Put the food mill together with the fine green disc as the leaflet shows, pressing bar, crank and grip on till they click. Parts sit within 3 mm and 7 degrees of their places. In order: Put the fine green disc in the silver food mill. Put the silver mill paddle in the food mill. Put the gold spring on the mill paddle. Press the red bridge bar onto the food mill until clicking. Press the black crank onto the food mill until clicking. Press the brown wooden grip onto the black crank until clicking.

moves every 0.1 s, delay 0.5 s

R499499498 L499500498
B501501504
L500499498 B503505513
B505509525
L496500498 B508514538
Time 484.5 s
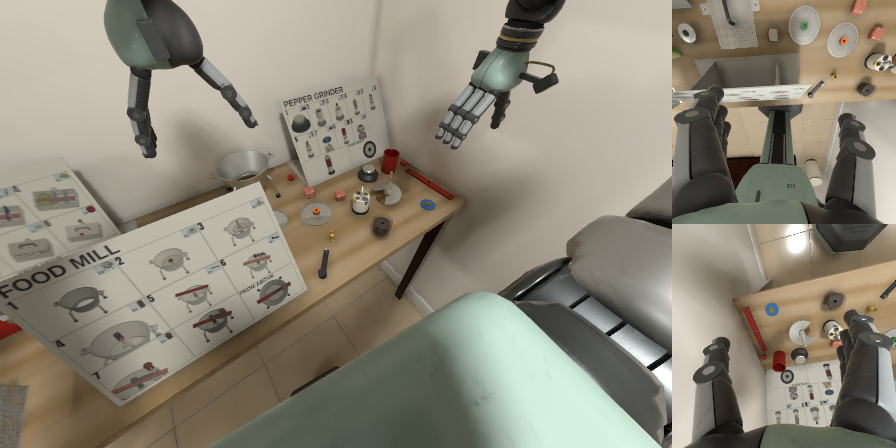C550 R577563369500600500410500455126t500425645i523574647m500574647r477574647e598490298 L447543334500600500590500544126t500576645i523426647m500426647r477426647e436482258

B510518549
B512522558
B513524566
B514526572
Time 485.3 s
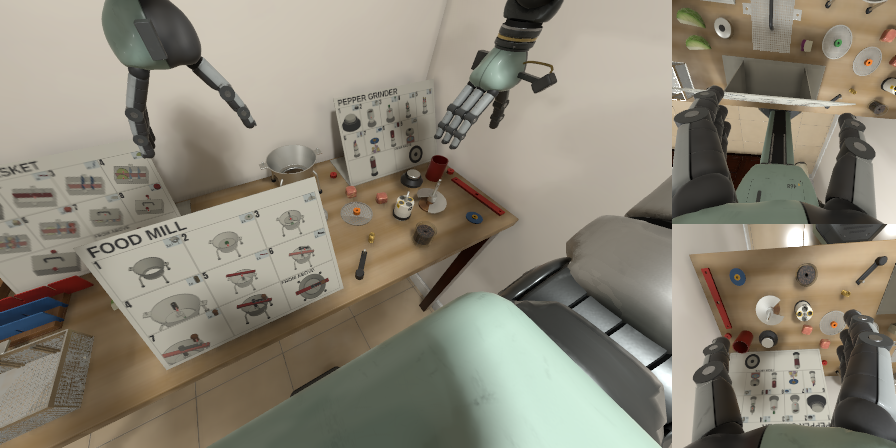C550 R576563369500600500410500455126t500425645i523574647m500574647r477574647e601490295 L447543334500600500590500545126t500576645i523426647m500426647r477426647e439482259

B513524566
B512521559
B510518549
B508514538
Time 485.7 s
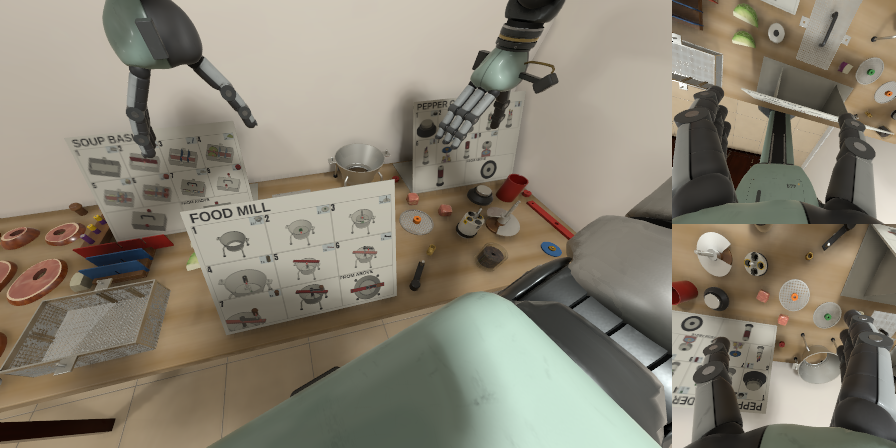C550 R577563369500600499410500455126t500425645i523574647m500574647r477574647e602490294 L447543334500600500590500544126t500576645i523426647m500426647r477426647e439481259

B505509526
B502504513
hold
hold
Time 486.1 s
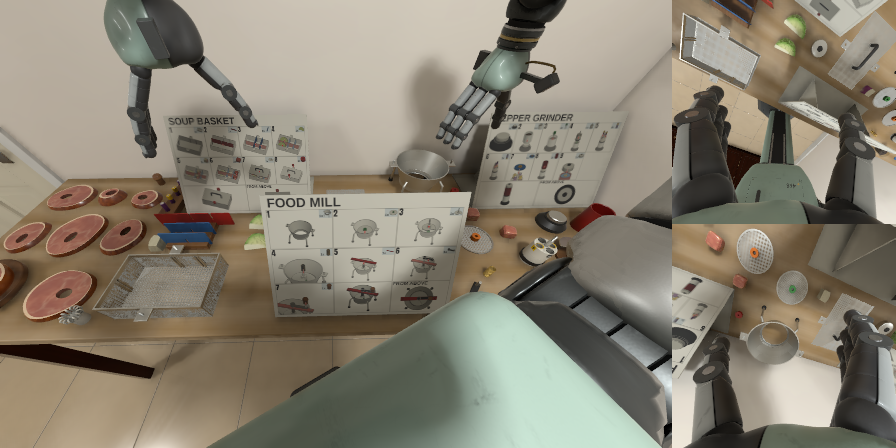C550 R577562369500600500410500455126t500425645i523574647m500574647r477574647e602490295 L448543334500600500590500544126t500576645i523426647m500426647r477426647e439481259

hold
hold
hold
hold
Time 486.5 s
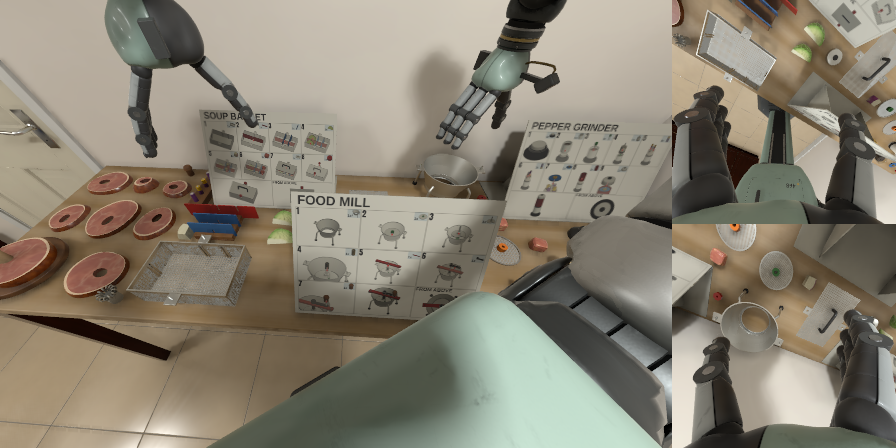C550 R577562369500600500410500455126t500425645i523574647m500574647r477574647e599490297 L448543334500600500590500544126t500576645i523426647m500426647r477426647e438481258

R500499498
hold
hold
R503505494e502500497
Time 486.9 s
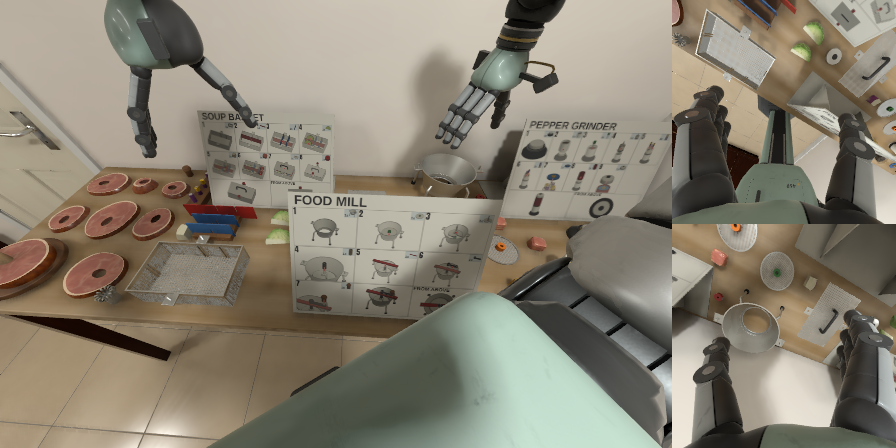C550 R577563369500600500410500455126t500425645i523574647m500574647r477574647e598490298 L447543334500600500590500544126t500576645i523426647m500426647r477426647e436482258

R506512489500501500500t500504500i500496500m500496500r500496500e506500492
R510520484500502500500t500507500i500493500m500493500r500493500e511501487
R513528480500503501500t500510500i500490500m500490500r500490500e515503484
R514536478500503501500t500510500i500490500m500490500r500490500e519509485
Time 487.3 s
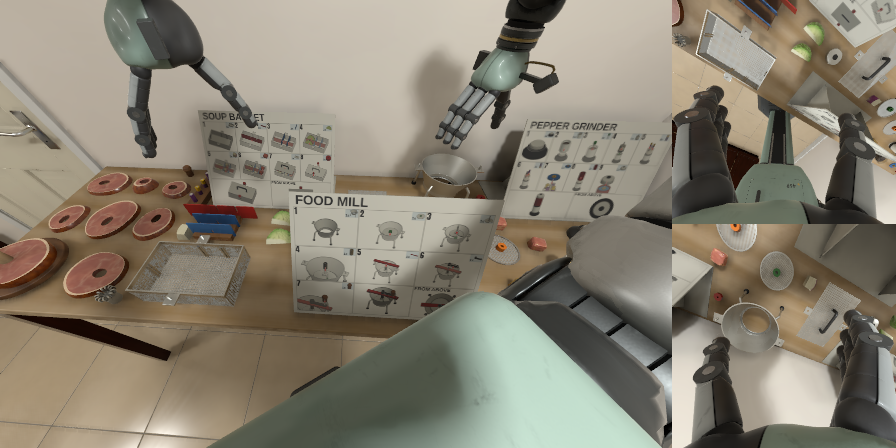C550 R577563369500600500410500455126t500425645i523574647m500574647r477574647e598490298 L447543334500600500590500544126t500576645i523426647m500426647r477426647e437482258

R514541480500504501500t500509500i500490500m500490500r500490500
R512545483500504501500t500507499i500489499m500489499r500489499
R509546485500504501500t500506499i500489499m500489499r500489499e523525500
R506546488500504501500t500506500i500489500m500489500r500489500
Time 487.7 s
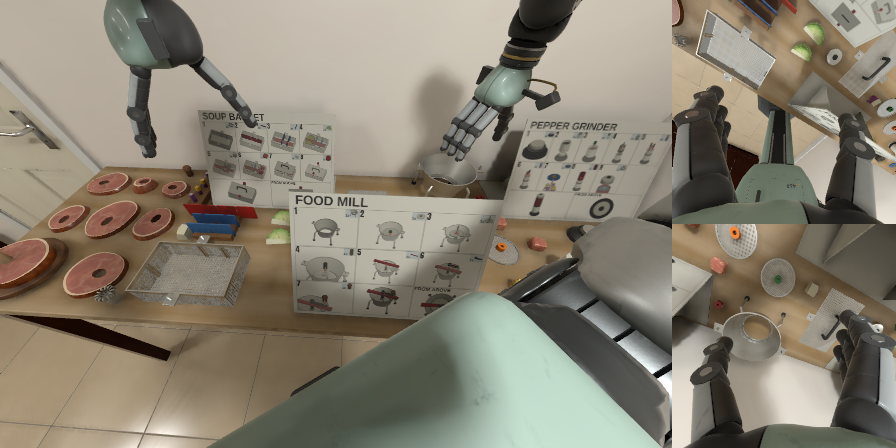C550 R580570365500600499410500457120t500430645i523568647m500568647r477568647e601490294 L447543334500600500590500544126t500576645i523426647m500426647r477426647e437482258

R504547491500504501500t500507499i500490500m500490500r500490500
R502548495500504501500t500508499i500489500m500489500r500489500
R500547497500504501500t500509500i500489500m500489500r500489500
R500542498500503501500t500510500i500488500m500488500r500488500
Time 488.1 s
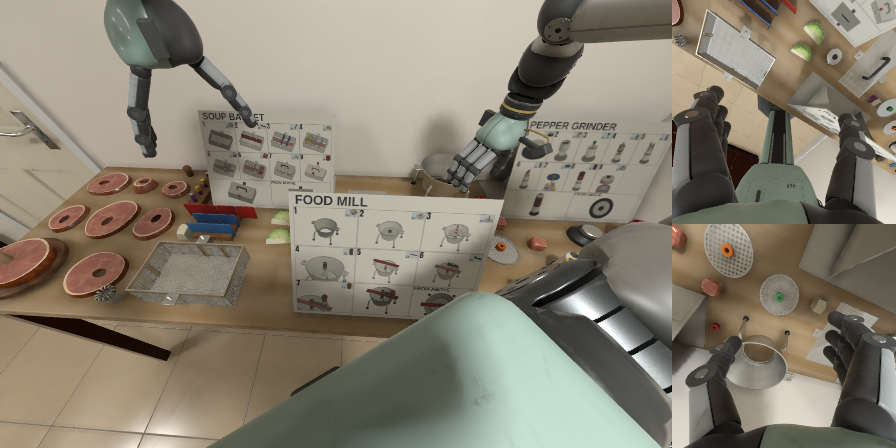C550 R586588357498600499407498462097t500440645i523554647m500554647r477554647e611497289 L447543334500600500590500544126t500576645i523426647m500426647r477426647e437482258

R500536498500502500500t500510500i500488500m500488500r500488500
R499529498500502500500t500510500i500488500m500488500r500488500
R499523498t500510500i500495500m500495500r500495500
R500516498500501500500t500510500i500495500m500495500r500495500
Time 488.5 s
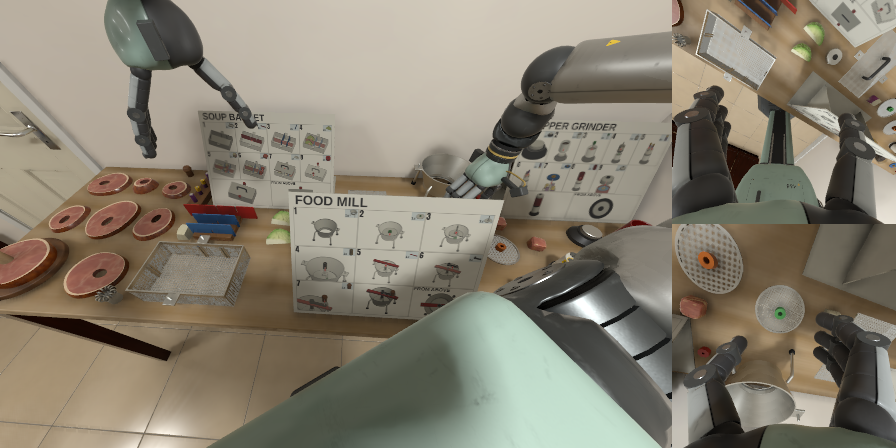C550 R587610355496600499405496468077t500448645i523542646m500542646r477542646e619508291 L447543334500600500590500544126t500576645i523426647m500426647r477426647e436482258

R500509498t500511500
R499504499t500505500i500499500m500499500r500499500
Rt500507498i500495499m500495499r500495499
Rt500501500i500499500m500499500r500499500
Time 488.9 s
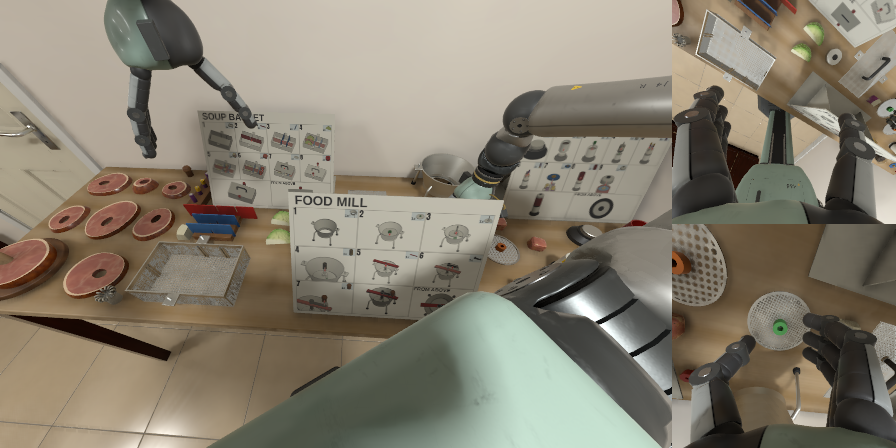C550 R587625354495600498404495472052t500458645i523528647m500528647r477528647e621518296 L447543334500600500590500544126t500576645i523426647m500426647r477426647e436482258

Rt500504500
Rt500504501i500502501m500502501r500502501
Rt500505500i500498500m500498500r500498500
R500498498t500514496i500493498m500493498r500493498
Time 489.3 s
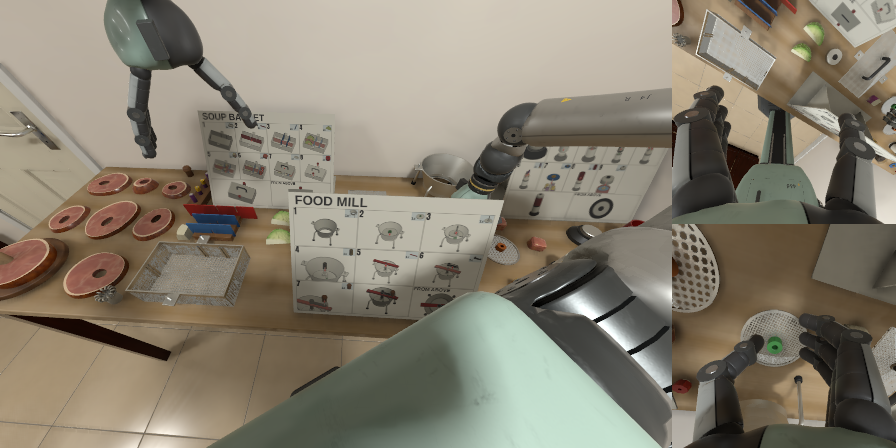C550 R587629354495600498404495472040t500467645i523525646m500525646r477525646e622521297 L447543334500600500590500544126t500576645i523426647m500426647r477426647e436482258

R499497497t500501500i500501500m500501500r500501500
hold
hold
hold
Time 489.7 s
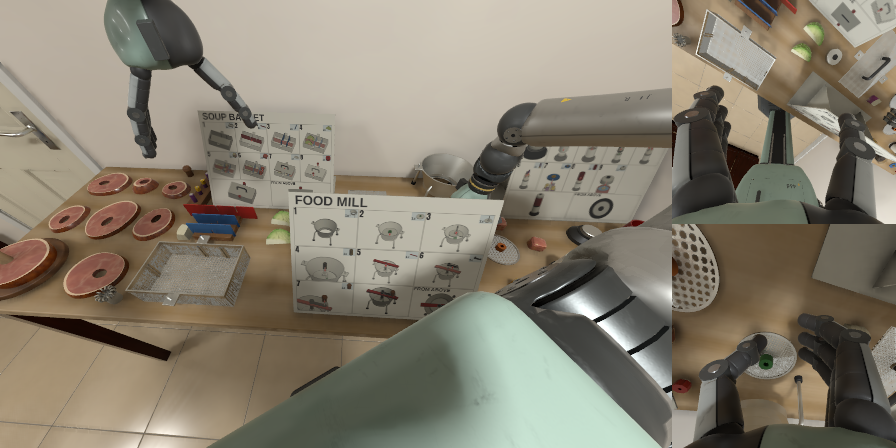C550 R587629354495600498404495472035t500472645i523524647m500524647r477524647e622521298 L447543334500600500590500544126t500576645i523426647m500426647r477426647e436482258

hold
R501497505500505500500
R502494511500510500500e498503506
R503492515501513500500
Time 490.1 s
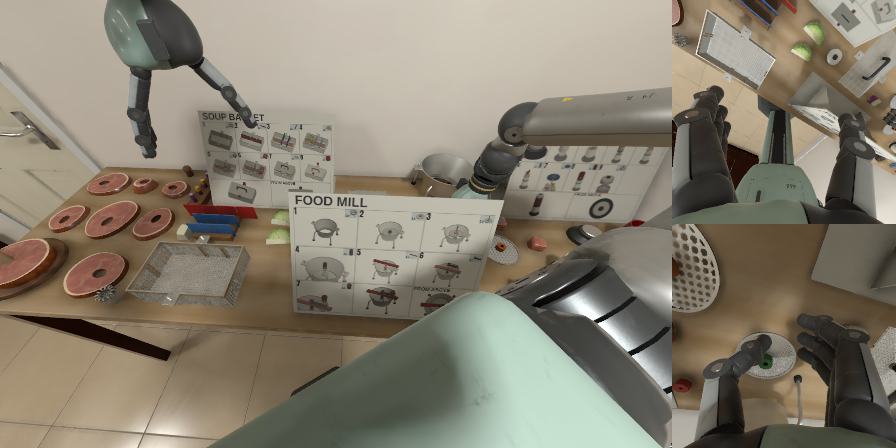C550 R587629354495600498404495472031t500475644i523524646m500524646r477524646e622521297 L447543334500600500590500544126t500576645i523426647m500426647r477426647e436482258

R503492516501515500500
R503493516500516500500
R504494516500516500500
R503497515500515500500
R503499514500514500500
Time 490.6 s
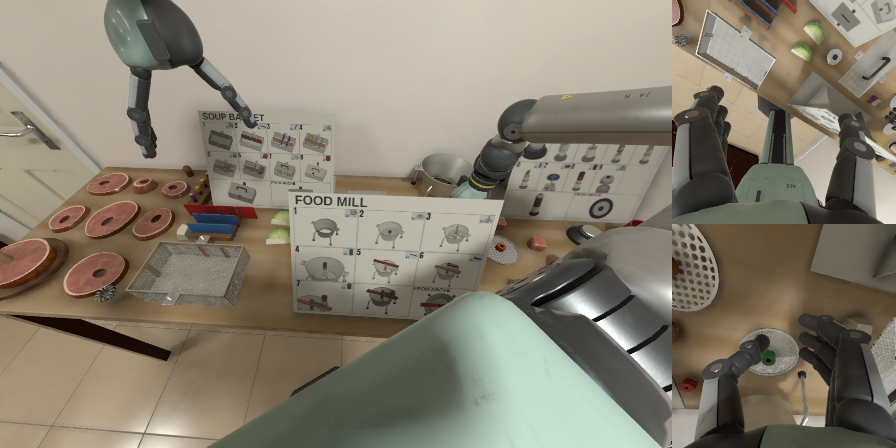C550 R588628357495600498402495479033t500474645i523525647m500525647r477525647e622521298 L447543334500600500590500544126t500576645i523426647m500426647r477426647e436482258

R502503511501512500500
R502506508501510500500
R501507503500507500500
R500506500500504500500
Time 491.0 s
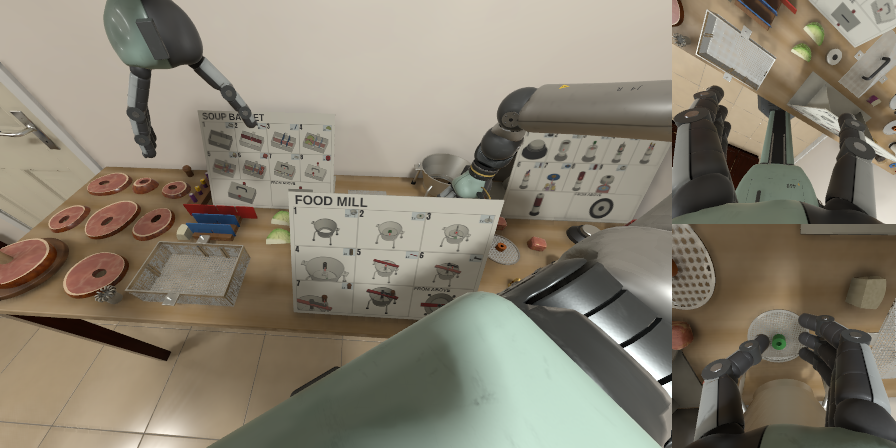C550 R589625364495600500400495502034t500474645i523525647m500525647r477525647e621524301 L447543334500600500590500544126t500576645i523426647m500426647r477426647e436482258

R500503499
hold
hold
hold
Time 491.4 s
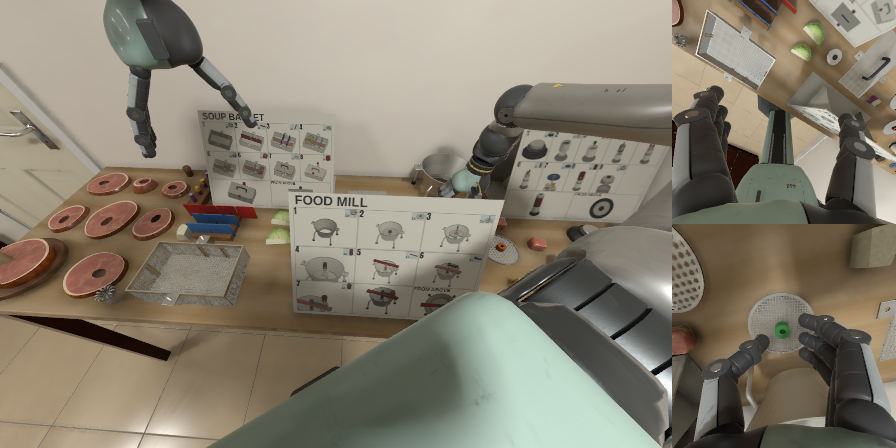C550 R590627370495600501402495520034t500474645i523525647m500525647r477525647e621528304 L447543334500600500590500544126t500576645i523426647m500426647r477426647e436482258

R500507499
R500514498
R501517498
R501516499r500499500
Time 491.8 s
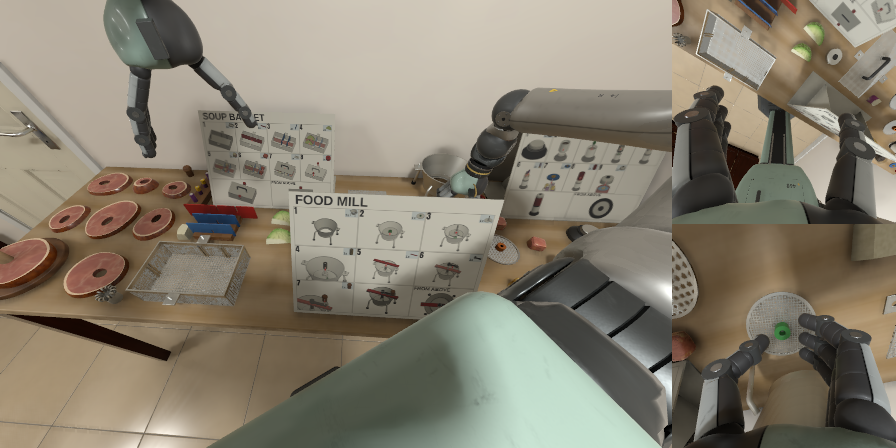C550 R590628370495600502403494524034t500474645i523525647m500525647r477525647e621530305 L447543334500600500590500544126t500576645i523426647m500426647r477426647e437482259

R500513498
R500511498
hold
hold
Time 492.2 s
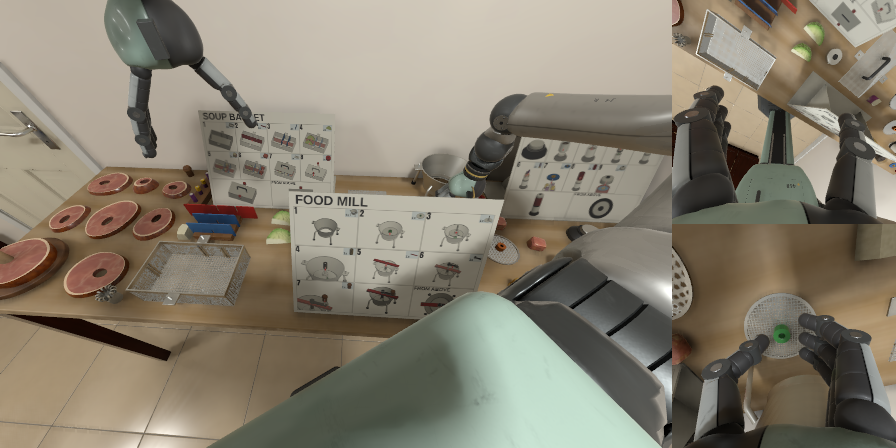C550 R590631370495600502403494524034t500474645i523525647m500525647r477525647e621531306 L447543334500600500590500544126t500576645i523426647m500426647r477426647e437482259

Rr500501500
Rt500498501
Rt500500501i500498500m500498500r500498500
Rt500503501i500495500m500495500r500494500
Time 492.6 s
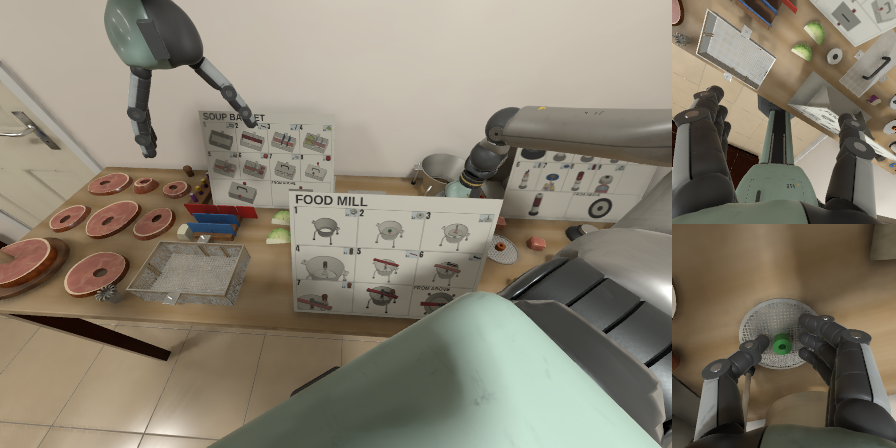C550 R590637371495600503403494523033t500474644i523525647m500525647r477525647e622535307 L447543334500600500590500544126t500576645i523426647m500426647r477426647e437482259

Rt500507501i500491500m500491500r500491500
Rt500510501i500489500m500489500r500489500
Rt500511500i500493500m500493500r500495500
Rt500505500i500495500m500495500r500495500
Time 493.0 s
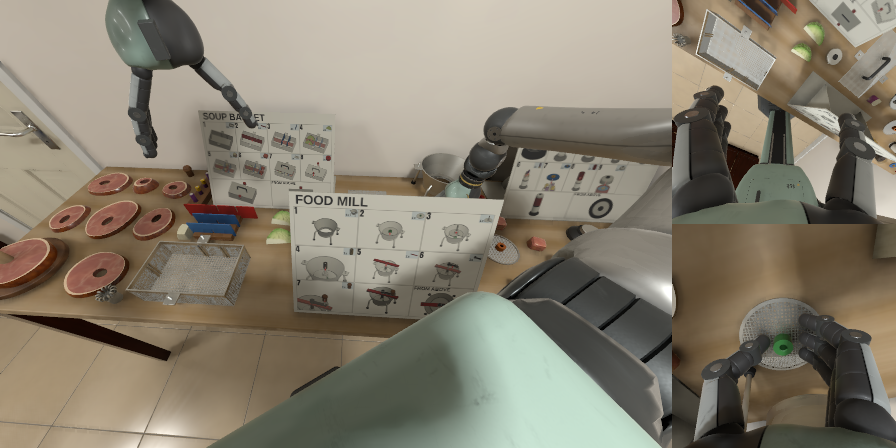C550 R590637371496600502403495524033t500475644i523525647m500525647r477525647e621535307 L447543334500600500590500544126t500576645i523426647m500426647r477426647e437482259

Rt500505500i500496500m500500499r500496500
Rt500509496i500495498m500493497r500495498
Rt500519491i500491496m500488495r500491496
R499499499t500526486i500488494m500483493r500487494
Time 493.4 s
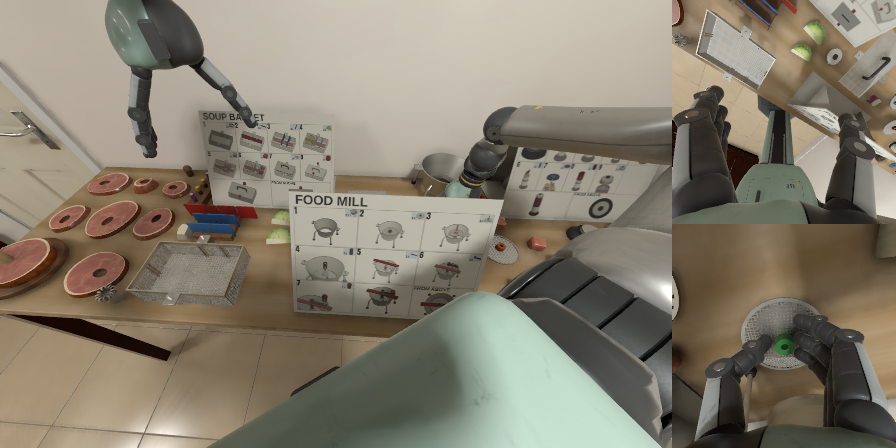C550 R591637371496600502403496524021t500478645i523517647m500517647r477517647e621534308 L447543334500600500590500544126t500576645i523426647m500426647r477426647e437482259

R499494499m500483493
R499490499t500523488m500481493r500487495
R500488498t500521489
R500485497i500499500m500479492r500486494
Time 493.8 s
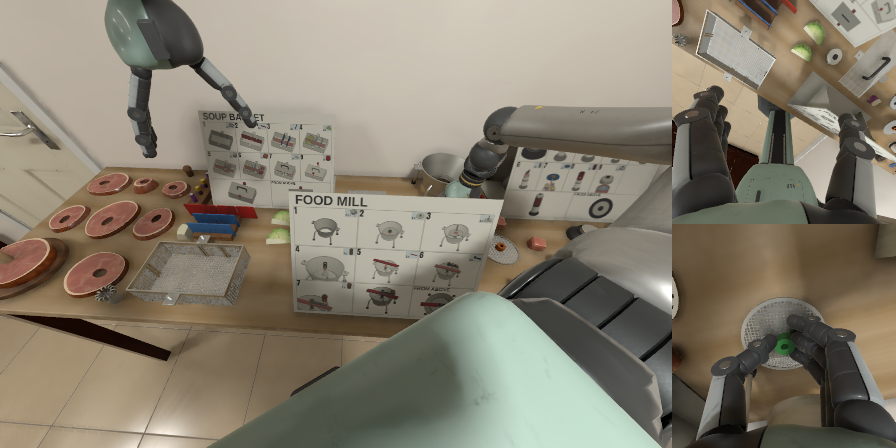C550 R590637371496600502403496524015t500484645i523511646m500516647r477512647e621534307 L447543334500600500590500544126t500576645i523426647m500426647r477426647e437482259

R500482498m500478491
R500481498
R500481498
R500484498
